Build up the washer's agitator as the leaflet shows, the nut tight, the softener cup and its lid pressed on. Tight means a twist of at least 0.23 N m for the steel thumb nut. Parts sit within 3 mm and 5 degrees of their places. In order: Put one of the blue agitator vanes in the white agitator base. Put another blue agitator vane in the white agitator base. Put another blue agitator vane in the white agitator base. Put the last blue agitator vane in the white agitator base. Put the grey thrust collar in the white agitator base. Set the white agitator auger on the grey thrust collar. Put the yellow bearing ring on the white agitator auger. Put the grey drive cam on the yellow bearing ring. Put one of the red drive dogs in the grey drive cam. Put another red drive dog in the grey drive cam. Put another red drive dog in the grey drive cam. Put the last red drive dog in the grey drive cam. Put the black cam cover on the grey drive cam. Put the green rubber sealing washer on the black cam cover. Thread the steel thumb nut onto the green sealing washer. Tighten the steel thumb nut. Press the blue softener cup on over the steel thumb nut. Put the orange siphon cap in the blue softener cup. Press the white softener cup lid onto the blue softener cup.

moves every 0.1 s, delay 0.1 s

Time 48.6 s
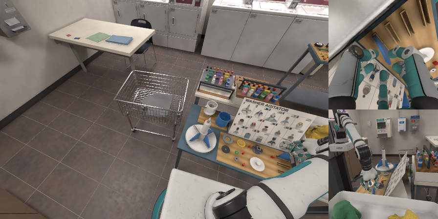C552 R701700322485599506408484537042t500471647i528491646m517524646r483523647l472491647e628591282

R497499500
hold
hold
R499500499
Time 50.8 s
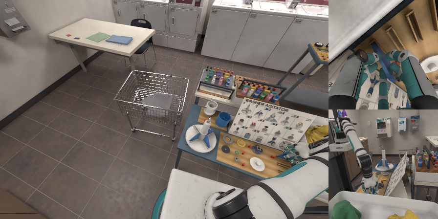C552 R701712322486599506408484537024t500482647i518494647m513518646r489516647l482494647e630599282

Rt500505500i495502500m498496501r504495500l506502500
Rt500500499i494502500m497496500r501499500l506502500
Rt500499499i494502499m499499499r501500499l506502499
Ri494502500l506502500
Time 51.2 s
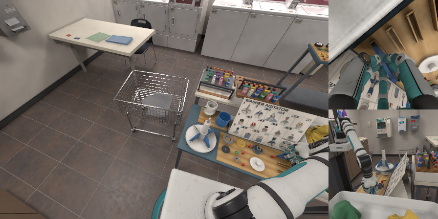C552 R701712322486599506408484537018t500485647i512496647m512515648r490513648l488496647e630599282

R499498499i498500499l507502501
R499489499500501500500t500502499i495501497m496495498r505495497l505501497
R498481499499503500500t500506497i490503493m493491495r507491494l509503492
R495481500498510500500t500508496i486504491m490488493r509488492l512504489
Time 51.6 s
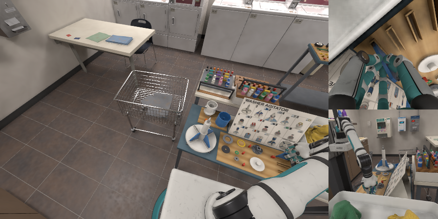C552 R701711322485599506409484538018t500484646i512497648m512515647r490512647l491497649e629597282

R490485501497516500500m491491494l512504491
R485486502496523500500m492493495r509491494
R480485503495529500500t500504498l512504493
R476485505495532500500m492494495r509492494
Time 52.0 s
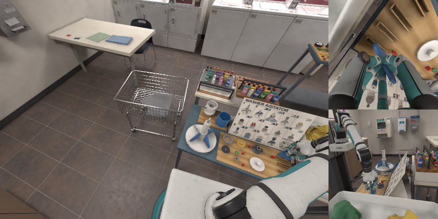C552 R697704322487599505420487559010t500488644i510497646m510511645r491509646l491497647e626588283

R474486506494533500500
R474487508494534500500l512504492
R473489510495534499500
R472490511495534499500
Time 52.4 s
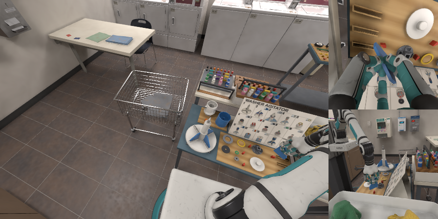C552 R685698326490599502466494594010t500488644i510497646m510511645r491509646l491497647e618574285

R471490512495535499500
R471490513496535499500
R471490514496534499500
R470490514496534498500
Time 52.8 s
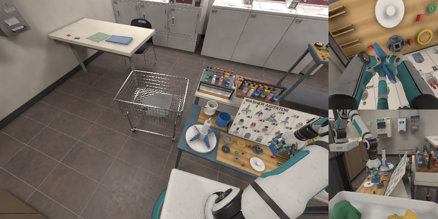C552 R674694331492600500512501599010t500488644i510497646m510511645r491509646l491497647e613568287

R469490514496534498500i488503492m491495495r510492493
R468490515497535498500
R467490516497535498500
R466490516497534498500
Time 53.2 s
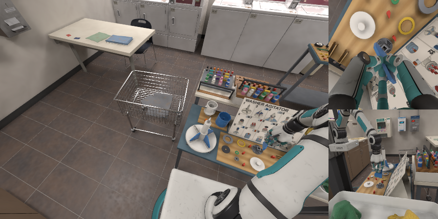C552 R659690338495600498566505575010t500488644i510497646m510511645r491509646l491497647e602560291

R466491518497534497500
R465491521497535497500
R464492522498535497500
R463492524498535497500
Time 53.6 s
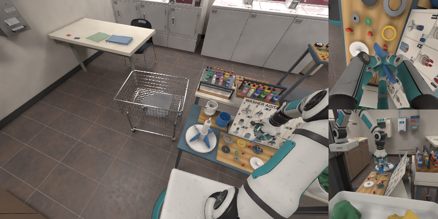C552 R646687346498600495593504537010t500488644i510497646m510511645r491509646l491497647e595556294

R461491526498535497500
R459491527499534496500
R458493528499533496500i488502493m490496495r511493493l511504493
R458494529499532496500
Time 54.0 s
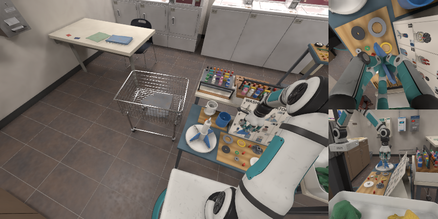C552 R626683359501600492598498479010t500488644i510497646m510511645r491509646l491497647e583554300

R458494529500531497500
R456495528500528497500
R454497528500525497500
R454500527500523497500
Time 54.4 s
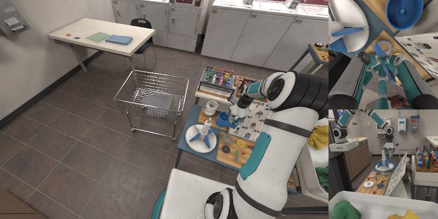C552 R607681373503600491578492438010t500488644i510497646m510511645r491509646l491497647e574555306

R455503525500521497500
R454506522500519497500
R452509518500516498500
R452513512500514499500
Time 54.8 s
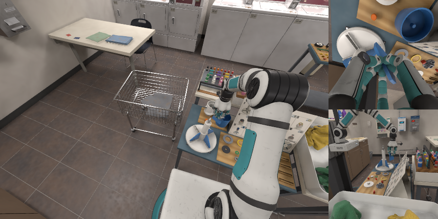C552 R589683382505599489558488419010t500488644i510497646m510511645r491509646l491497647e567558311

R455517505501512499500
R460522494501509499500t499503498r512493492l511503493
R466525483500506499500
R476524479500504499500
